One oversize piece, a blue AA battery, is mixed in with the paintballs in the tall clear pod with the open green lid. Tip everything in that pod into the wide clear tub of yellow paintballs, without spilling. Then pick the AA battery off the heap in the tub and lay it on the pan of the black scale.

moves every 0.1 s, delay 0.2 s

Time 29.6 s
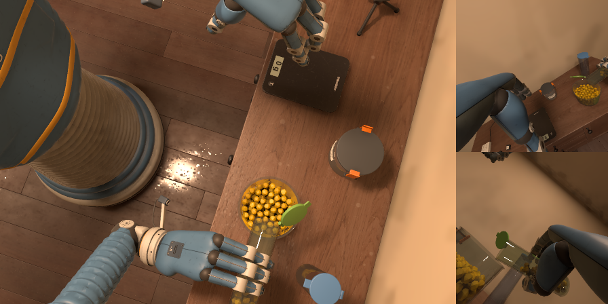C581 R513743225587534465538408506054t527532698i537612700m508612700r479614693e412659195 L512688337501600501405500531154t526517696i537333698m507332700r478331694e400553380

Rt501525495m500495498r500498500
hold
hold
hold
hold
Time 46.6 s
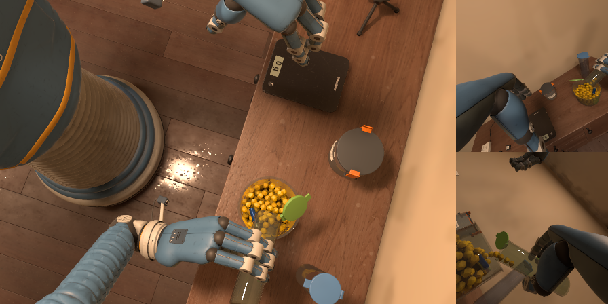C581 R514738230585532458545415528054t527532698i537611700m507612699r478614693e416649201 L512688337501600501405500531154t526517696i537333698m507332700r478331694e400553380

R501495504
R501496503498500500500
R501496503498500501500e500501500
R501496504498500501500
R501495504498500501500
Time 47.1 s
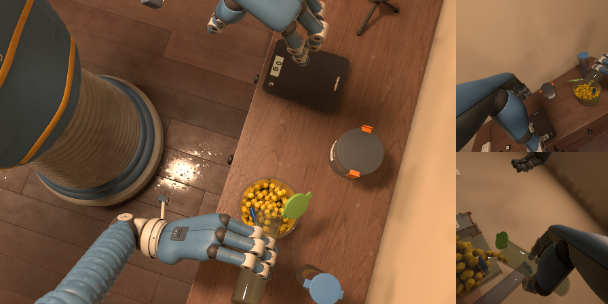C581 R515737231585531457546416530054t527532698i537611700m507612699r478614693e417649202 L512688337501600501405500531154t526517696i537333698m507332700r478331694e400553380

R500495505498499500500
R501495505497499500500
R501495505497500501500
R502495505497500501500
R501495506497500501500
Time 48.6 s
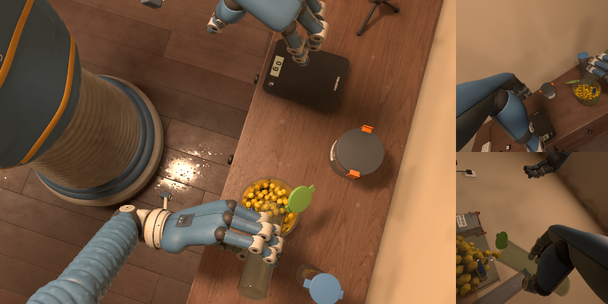C581 R518733237584529453549423540054t527532698i537611700m507612699r478614693e420643207 L512688337501600501405500531154t526517696i537333698m507332700r478331694e400553380

R501496504497500501500
R501496504497500501500
R501496504497500501500
R501496505
R501496505498500500500
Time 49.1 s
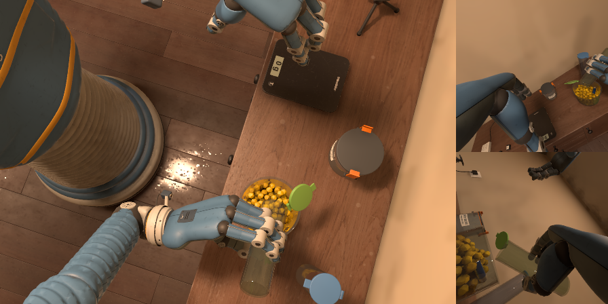C581 R518732238583528452550426544054t527532698i537611700m507612699r478614693e421641209 L512688337501600501405500531154t526517696i537333698m507332700r478331694e400553380

R501496505498500500500
R501497504497500500500
hold
hold
R499498501
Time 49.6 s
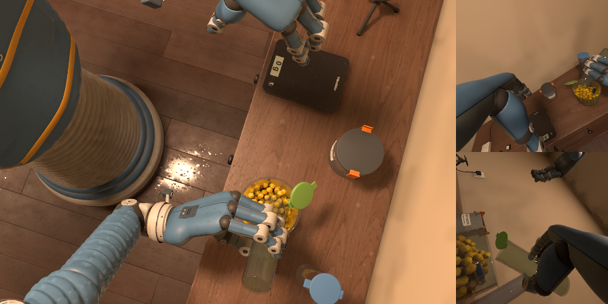C581 R519732240583527451551428547054t527532698i537611700m507612699r478614693e422640211 L512688337501600500405500531154t526517696i537333698m507332700r478331694e400553380

hold
hold
hold
hold
hold
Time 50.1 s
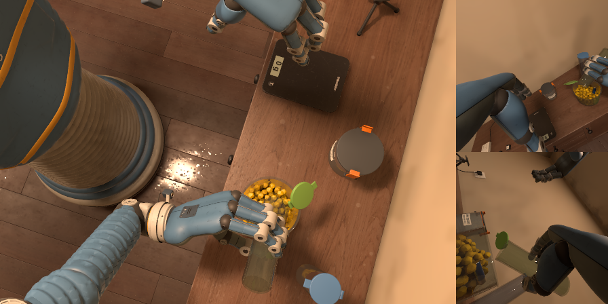C581 R519732240583526451551428547054t527532698i537611700m507612699r478614693e422640212 L512688337501600500405500531154t526517696i537333698m507332700r478331694e400553380

hold
hold
R498497499502500500500
R498497496505500499500
R497497494507500498500
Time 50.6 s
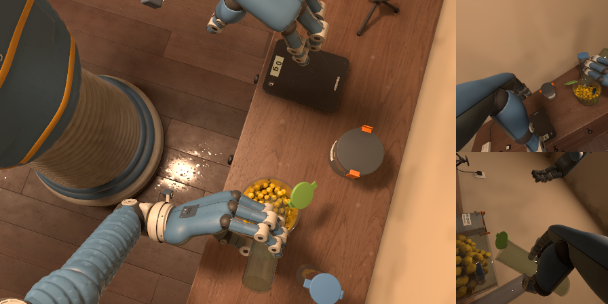C581 R519732240583526451551428547054t527532698i537611700m507612699r478614693e422640212 L512688337501600500405500531154t526517696i537333698m507332700r478331694e400553380

R496497493508500497500
R496497493508499497500
R496497493509500497500
R496498492510500497500
R495498492510500496500
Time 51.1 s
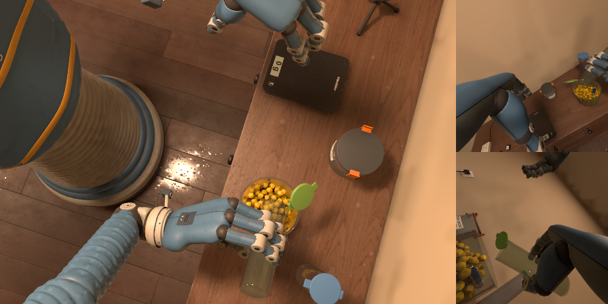C581 R518731237584530454549421538054t527532698i537611700m507612699r478614693e420641208 L512688337501600500405500531154t526517696i537333698m507332700r478331694e400553380

R495498491511500495500
R495499491512500495500
R495499491513500495500
R494499490514500495500e490517485
R493500491514500495500e489517484
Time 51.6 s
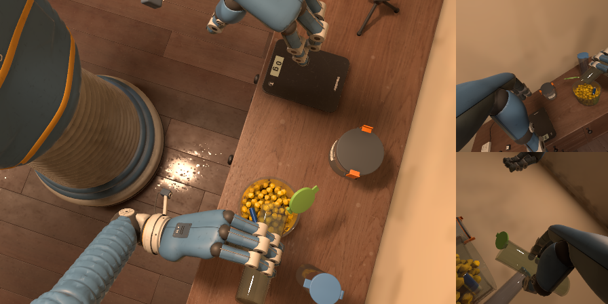C581 R517731233586532460544413523054t527532698i537611700m507612699r478614693e416645202 L512688337501600500405500531154t526517696i537333698m507332700r478331694e400553380

R493500491515500495500e489518485
R493501492515500495500e490519487
R493502493516500495500
R493502493516500494500
R492503494516500494500
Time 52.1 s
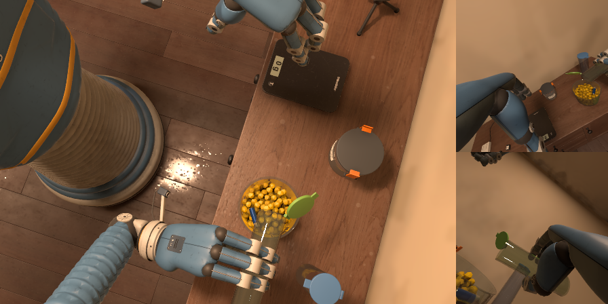C581 R514732229588535468538407502054t527532698i537611700m507612699r478614693e411651195 L512688337500600500405500531154t526517696i537333698m507332700r478331694e400553380

R492504494516499494500
R492504494517498494500
R493504494517496494500
R493505494518495494500
R493505495518494495500
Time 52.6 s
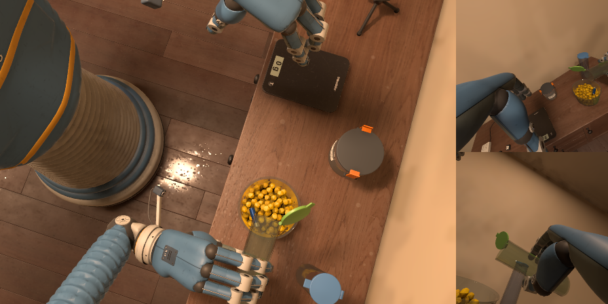C581 R512734226591535478530407477054t527532698i537611700m507612699r478614693e406659189 L512688337501600500405500531154t526517696i537333698m507332700r478331694e400553380

R493505495518493495500
R492505497518492496500
R493504497518491496500
R493505498519491497500
R494506497519490498500
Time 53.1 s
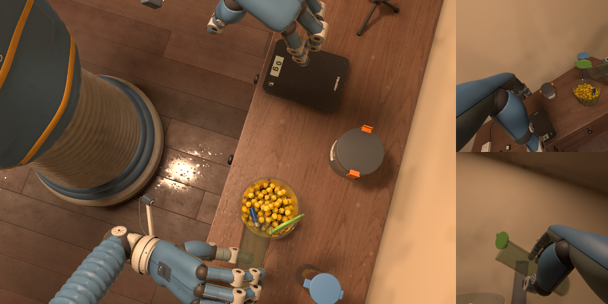C581 R509737224595531498527415454054t527532698i537611700m507612699r478614694e400665183 L512688337501600500405500531154t526517696i537333698m507332700r478331694e400553380

R494506498519490498500
R494506499518490499500e485507490
R494507501518490500500e486507491
R494507500518490500500e487507492
R494508500518490501500e488507493
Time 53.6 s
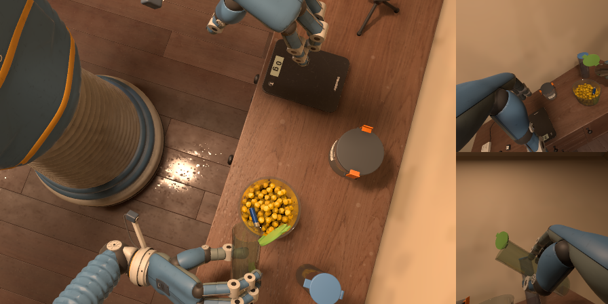C581 R507740224594525522533431436054t527532698i537611700m507612699r478614694e393668178 L512688337501600500405500531154t526517696i537333698m507332700r478331694e400553380

R495507500517490501500
R495507502517491502500
R495507502516492502500
R496507503516493503500
R497506504515493503500
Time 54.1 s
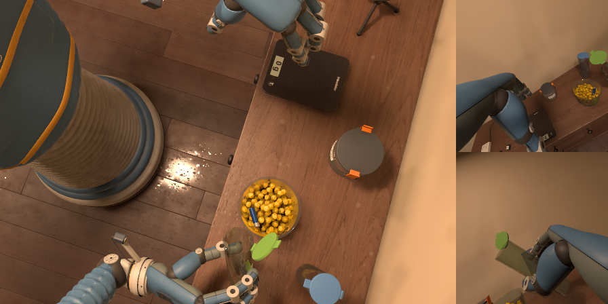C581 R504744225589517543546452425054t527532698i537611700m507612699r478614694e386670174 L512688337501600500405500531154t526517696i537333698m507332700r478331694e400553380

R498506504514494504500
R498506504514494504500
R498507503513495504500
R498507503512496504500
R497506503511497504500
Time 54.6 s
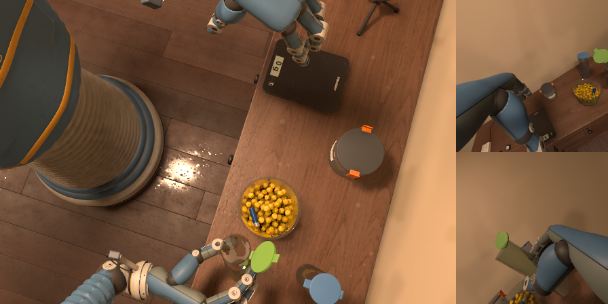C581 R503747227583510556556473422054t527532698i537611700m507612699r478614694e384672173 L512688337501600500405500531154t526517696i537333698m507332700r478331694e400553380

R497506503511498503500
R498506503510499503500
R498507503509499503500
R499506503508499503500
R498507503507499503500
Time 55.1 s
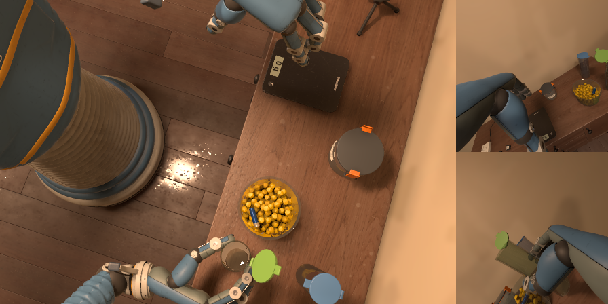C581 R503750228580503560560490421054t527532698i537611700m507612699r478614694e383673173 L512688337501600500405500531154t526517696i537333698m507332700r478331694e400553380

R498506503505500502500
R498506503504500502500
R499505503
R499504502
R499504502
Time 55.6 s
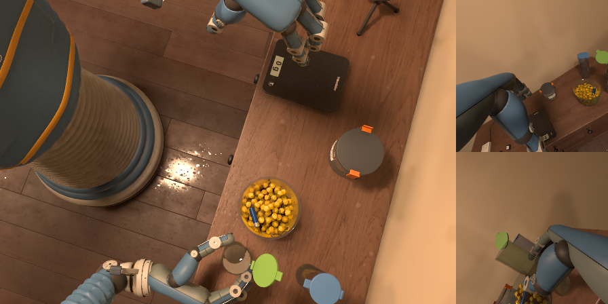C581 R502754229579500561561500421054t527532698i537611700m507612699r478614694e383675173 L512688337501600501405500531154t526517696i537333698m507332700r478331694e400553380

R499503501
R499503501
R500501501
R500500501
hold
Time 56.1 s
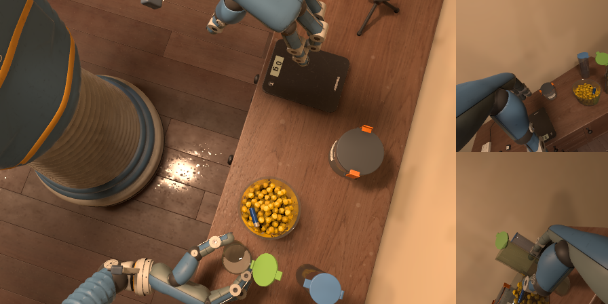C581 R502757229579500561561501421054t527532698i537611700m507612699r478614694e384677174 L512688337501600501405500531154t526517696i537333698m507332700r478331694e400553380

hold
hold
hold
hold
hold
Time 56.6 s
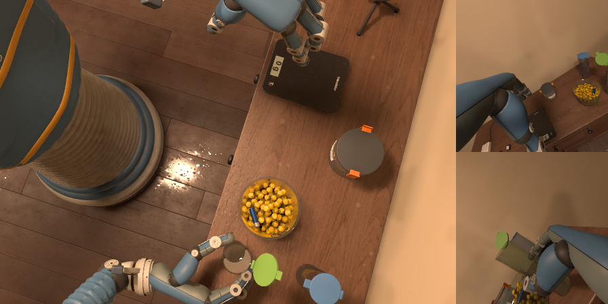C581 R502757229579500561561501421054t527532698i537611700m507612699r478614694e384677174 L512688337501600501405500531154t526517696i537333698m507332700r478331694e400553380

hold
hold
R499499501t501516497i500490498m500496499r500498500
R499500501t500503500i500498500m500499500r500499500
Rt500499500i500501500m500501500r500501500
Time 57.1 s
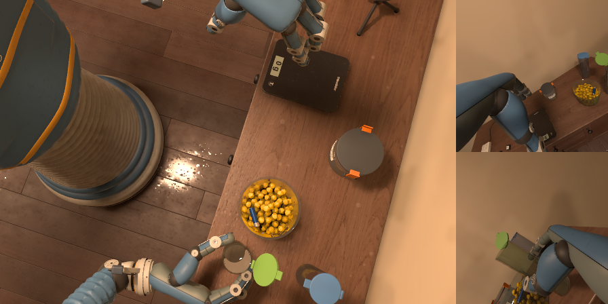C581 R502757229579500561561501421054t527532698i537612700m507612699r478614694e384677174 L512688337501600501405500531154t526517696i537333698m507332700r478331694e400553380

Rt500498500i500503500m500503500r500503500
Rt500497500i500504500m500504500r500504500
Rt500495500i500508500m500507500r500506500
Rt500488500i500515500m500514500r500513500
Rt500483499i500520499m500520500r500518500
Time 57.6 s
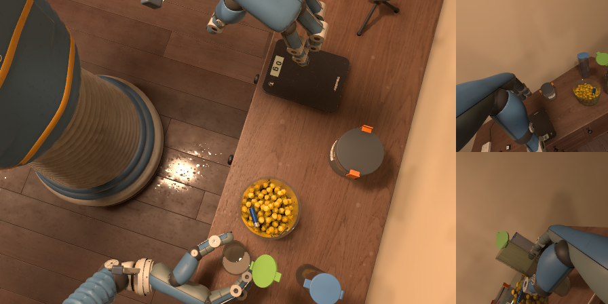C581 R502757229579500561561501421062t527528698i537616700m507616700r478617694e384678174 L512688337501600500405500531154t526517696i537333698m507332700r478331694e400553380

Rt500478499i500523499m500522500r500521500
Rt500486500m500516500r500517500
hold
Rm500503500
hold
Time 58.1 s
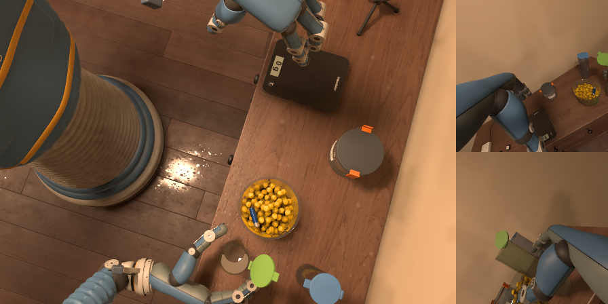C581 R502757229579500561561501421115t527504698i537645699m507644700r478645694e384678174 L512688337501600501405500531154t526517696i537333698m507332700r478331694e400553380

hold
hold
hold
hold
R498498500
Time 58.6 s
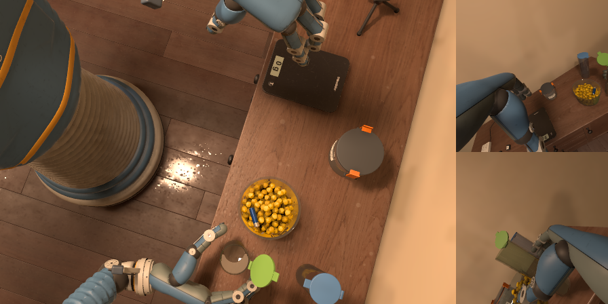C581 R502757229579500561561501421116t527503698i537645699m507645700r478647694e384678174 L512688337501600501405500531154t526517696i537333698m507332700r478331694e400553380

R495498499
R491499496
R487499493
R484498490
R481497488
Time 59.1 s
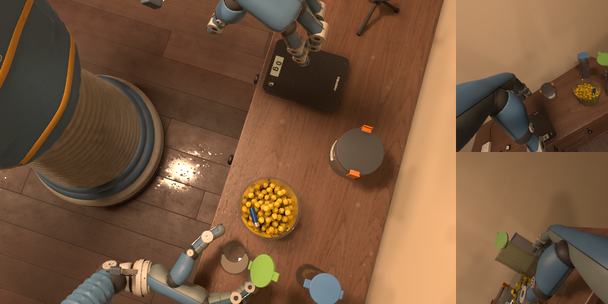C581 R500758228579500561561501421116t527503698i537645699m507646700r478647694e383677174 L512688337501600500405500531154t526517696i537333698m507332700r478331694e400553380

R479497488499500499500
R477497487497500499500
R476497488494499498500
R475496487491500498500
R475495487488500497500e483497492
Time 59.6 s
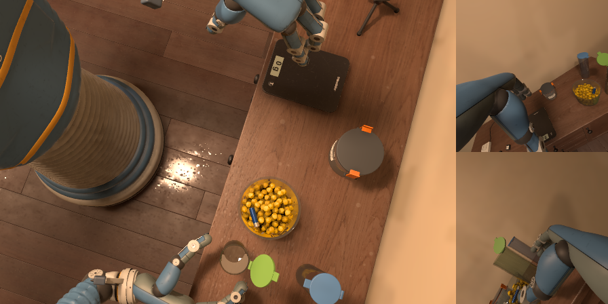C581 R492757222579502561561499421116t527503698i537645699m507646700r478647694e377676170 L512688337500600500405500531154t526517696i537333698m507332700r478331694e400553380

R475495488486500497500e483495492
R476494489485499497500e484496493
R477494490485499496500
R478494492485499496500
R479495493485499496500
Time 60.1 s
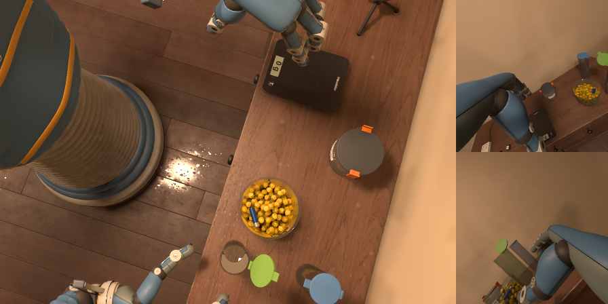C581 R481756216580511560561481423116t527503698i537645699m507646700r478647694e368673165 L512688337500600500405500531154t526517696i537333698m507332700r478331694e401553381

R483495495487500497500
R486495496489500497500
R489496499492500498500
R492497500494499498500
hold
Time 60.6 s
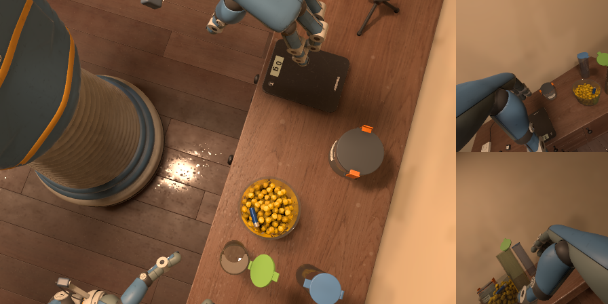C581 R473755212580520556559462429116t527503698i537645699m507646700r478647694e362670163 L512688337500600500405500531154t526517696i537333698m507332700r478331694e401554381

hold
R499498501500500500500
hold
hold
hold
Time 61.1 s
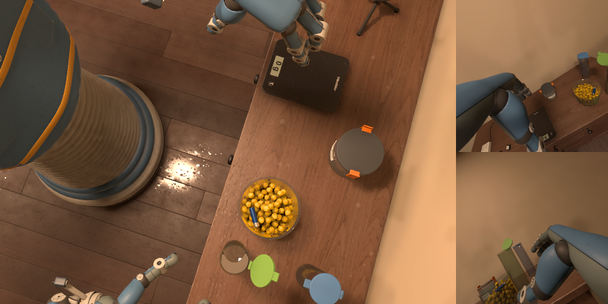C581 R471755212580521556559459431116t527503698i537645699m507646700r478647694e361669162 L512688337501600501405500531154t526517696i537333698m507332700r478331694e401554381

Li498500500m500510500r500502500
R500498501 Li495500500m500541492r500531500
Li492500499m501579463r501581479
Li492500499m503579430r503595432
Lm504545440r503560419
Lm502514469r502517443
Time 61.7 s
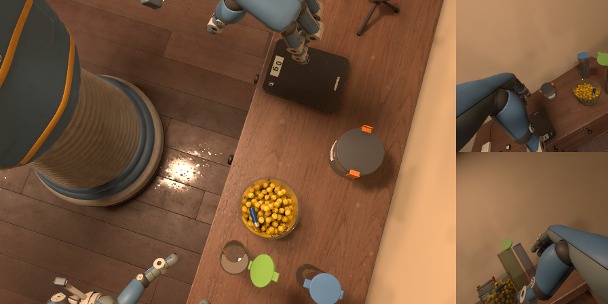C581 R471755212580521556559459431116t527503698i537645699m507646700r478647694e361669162 L512688337500600501405500531132t526517696i532335699m507384686r478376691e400554380

Lm501503489r501502483
Lm500501492r501500494
Lt500496501i500505501
L499499499t500488502i500513501
L499500496
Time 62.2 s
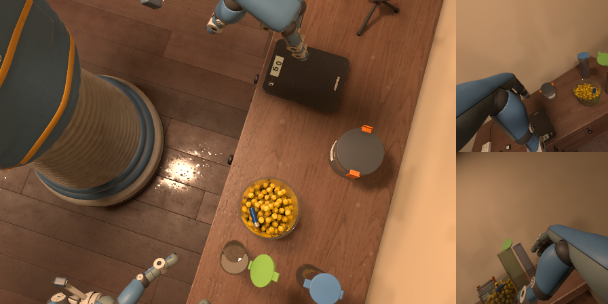C581 R471755212580521556559459431116t527503698i537645699m507646700r478647694e361669162 L512688337501600501405500531108t527518696i527337699m511430622r482437609e400554380

L499501493500499500500t500487500i500506498
L499501491t500489500i500508499
L499501488499498500500t500489500i500512500
L499502487499497500500t500489500i500513500
L499503486499497501500t500489500i500513500
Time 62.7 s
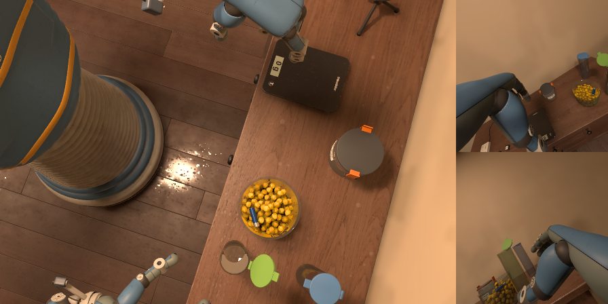C581 R471755212580521556559459431116t527503698i537645699m507646700r478647694e361669162 L512688334500600501405500530082t527499698i527353699m511430620r482436606e400554378

L499505485499497501500t500490500i500512500
L500506482499497501500t500490500i500512500
L500507481499496501500t500491500i500512500
L500506479499496501500t500490500i500511500
L499507479499495501500t500490500i501511500
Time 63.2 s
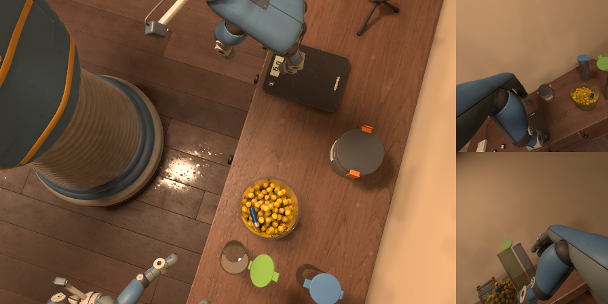C581 R471755212580521556559459431116t527503698i537645699m507646700r478647694e361669162 L512691327499600499403499526054t527483698i527375700m511430620r482436606e400557370

L500508477499495500500t500490500i501511500
L500510476499495500500t500489500i501511500
L501510475499495501500t500488500i501511500e506518470
L501511474499495501500t500487500i501510500e508517473
L501511474499494501500t500487500i500505500e512516480
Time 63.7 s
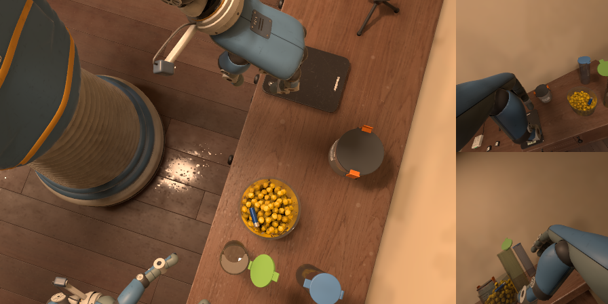C581 R471755212580521556559459431116t527503698i537645699m507646700r478647694e361669162 L513695316497600498402497518030t527467698i528393700m511430620r482436606e399562356

L500512474498494501500t500497500i499500500e515514484
L500512473498494501500t500494498i501508498m500500498r500500498e518514489
L499513473498494501500t500497500i500502500m500499500r499500500e520514490
L500515472499494501500t500494499i501504499m500500499r500500499e522515490
L500516472499494501500t501485496i502512496m500500496r500499496e524516489
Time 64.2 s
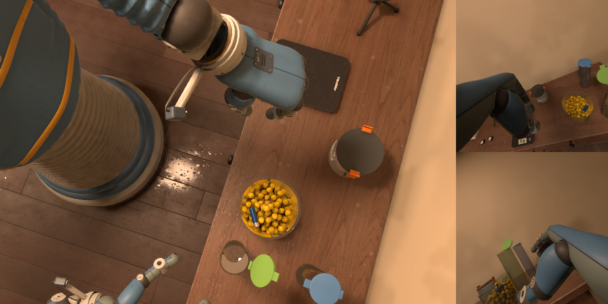C581 R471755212580521556559459431116t527503698i537646699m507646700r478647694e361669162 L513701304494600496401495509010t527452698i529402699m511430619r482436606e403568349

L500517471498494501500t500499500i499500500m500500501r500500501e525518489
L500518471498494501500t500495499i500504499m500500499r500500499e525519490
L500519472498495501500t499507502i499491503m500500503r500500503e526521490
L500519473498495501500i499493502e527522490
L501519474498494501500e527523489
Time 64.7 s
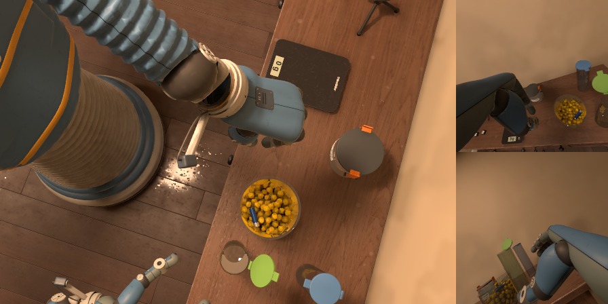C581 R471755212580521556559459431116t527503698i537645699m507646700r478647694e361669162 L514708290492600495400492499000t527444696i530409698m511430618r482435605e411574345

L501520474498494501500e527525489
L501520476498494501500e526526489
L500521477498495501500e526527490
L500521478498495501500e525527490
L500521479498495501500e525528490
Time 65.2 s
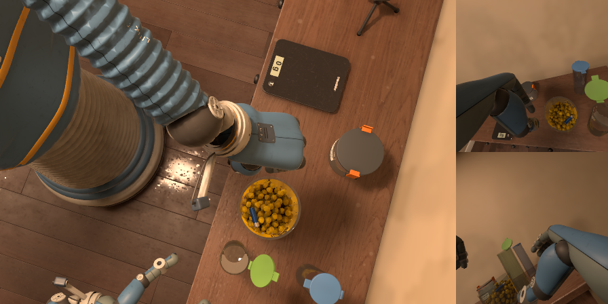C581 R471755212580521556559459431116t527503698i537645699m507646700r478647694e361669162 L515718277490599493401489490006t526448697i529403700m511430620r482435606e421582341

L500521480498496500500e523528491
L500520482498496500500e522529491
L499519484498496500500e521528492
L500518485498496501500e520528492
L499518487499497501500e520528493
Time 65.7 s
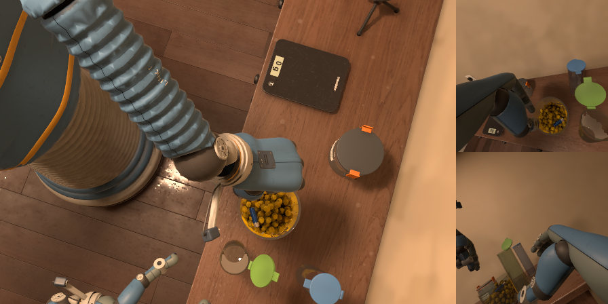C581 R471755212580521556559459431116t527503698i537645699m507646700r478647694e361669162 L515728267489599490402487482006t526448697i529403700m511430620r482435606e430592338

L499518488499497501500e519529493
L499518490499497500500e517528493
L500517491e515527494
L500515492498498500500e514525494
L499513493e512523495
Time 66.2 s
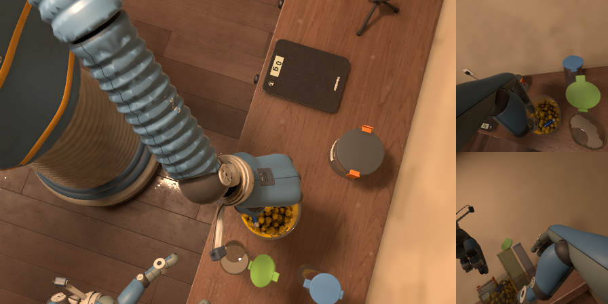C581 R471755212580521556559459431116t527503698i537645699m507646700r478647694e361669162 L515737260488599489404486477006t526448697i529403700m511430620r482435606e437601336

L499511494e511522495
L498511496e511521495
L499510496e510520495
L499509497e510519496
L499507498e510518497
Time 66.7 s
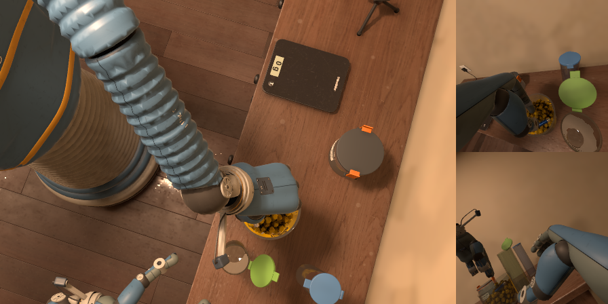C581 R471755212580521556559459431116t527503698i537645699m507646700r478647694e361669162 L515744256488598488404485475006t526448697i529403700m511430620r482435606e440608335

L499505499e510517499
Le508514499
L499500500
hold
hold
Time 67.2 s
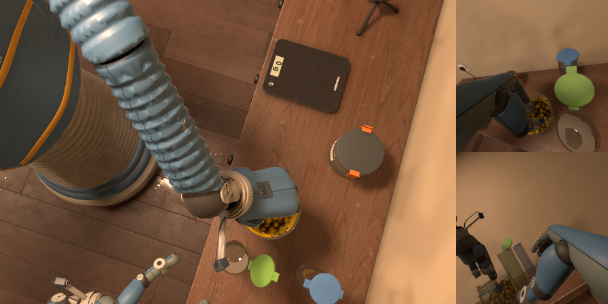C581 R471755212580521556559459431116t527503698i537645699m507646700r478647694e361669162 L515748255488598488404485475006t526448697i529403700m511430620r482435606e443611334

hold
L499498502
hold
hold
hold
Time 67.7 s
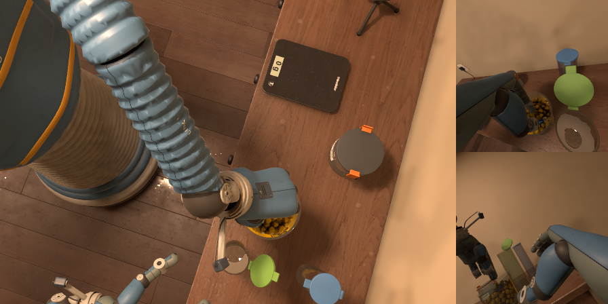C581 R471755212580521556559459431116t527503698i537645699m507646700r478647694e361669162 L515748255488598487404485475006t526448697i529403700m511430620r482435606e443611334

hold
hold
hold
hold
hold
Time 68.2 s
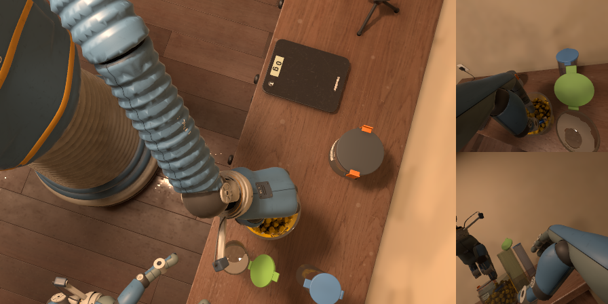C581 R471755212580521556559459431116t527503698i537645699m507646700r478647694e361669162 L515748255488598487404485475006t526448697i529403700m511430620r482435606e443611334

hold
L499499502t500497500i500503500e510513501
L499501502500500501500i500503499m500500499e513515503
L499503502500500502500t501489497i502512496m500500496r500500496e516518505
L499505503500499504500t500499500i500502500m500501500r500501500e518521506
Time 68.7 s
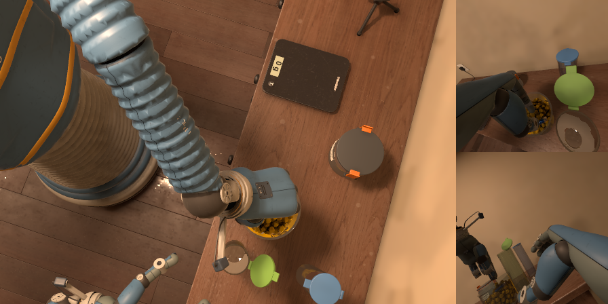C581 R471755212580521556559459431116t527503698i537645699m507646700r478647694e361669162 L515748255488598487404485475005t526448698i529403700m511430620r482435606e443611335

L498507503500499505500t501493498i501507498m500500498r500500498e520524507
L499508504501499505500t501487496i502512496m500500495r500500496e520525508
L498508503500500505500t500502501i500497501m500500501r500500501e521526508
L498509504500500505500t499500500i500500501m500501500r500499500e519526507
L498509503500500505500t499506502i498492502m500500504r500500504e515525505
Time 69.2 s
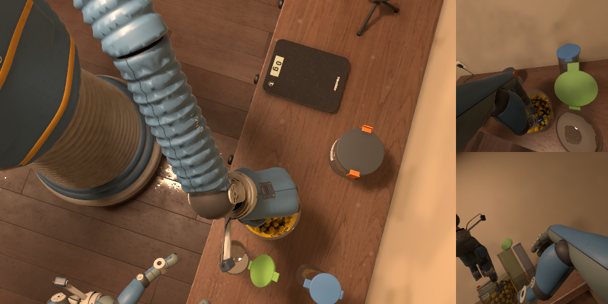C581 R471755212580521556559459431116t527503698i537645699m507646700r478647694e361669162 L515751255483598488406480474000t528437695i531415697m511430616r482435603e449616339

L499507503500500504500t500505502i499494502e511523501
L498505502500500503500t500505502e508520499
L499502502m500500501
hold
hold
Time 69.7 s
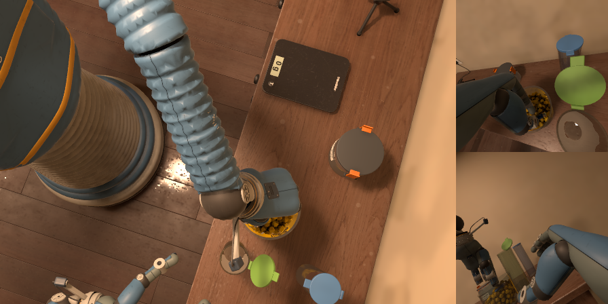C581 R471755212580521556559459431116t527503698i537645699m507646700r478647694e361669162 L514755256476596489407474474000t527444698i530406700m511430619r482436606e455622342

hold
hold
hold
L498497503
L498496503
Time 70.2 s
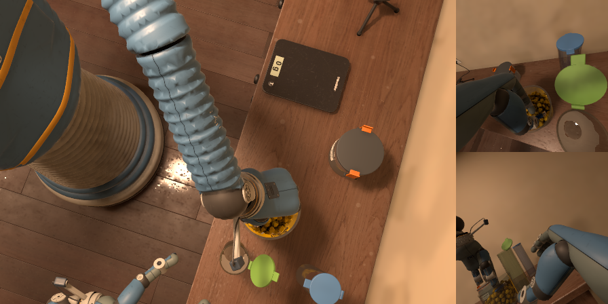C581 R471755212580521556559459431116t527503698i537645699m507646700r478647694e361669162 L514755256476596489407473474001t527444698i530406700m511430619r482436606e455623342

hold
hold
hold
hold
hold
